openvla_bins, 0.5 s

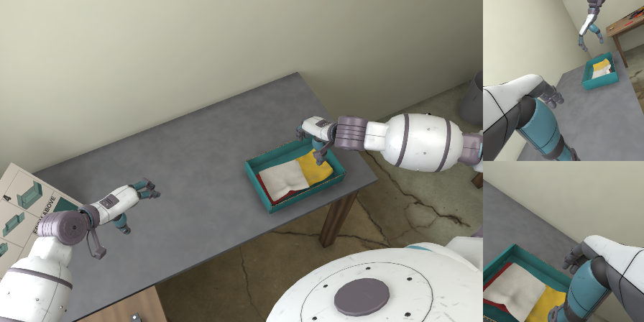R 224 -41 1264, 3 50 86, -43 -77 46, 83, tips 21 6 153, 30 110 154, 6 110 154. L -294 144 1135, 19 32 93, -56 81 -16, 111, tips 21 8 153, 30 -124 155, 6 -123 155. Base. Camera 2007, -4 -52 -85

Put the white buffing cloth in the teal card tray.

157 101 111 126 129 127 213 128 122 128 128 134 128 128 134 128 128 128 128 128 128 128 238 128 128 128 128 128 128 128 128 128 128 128 128
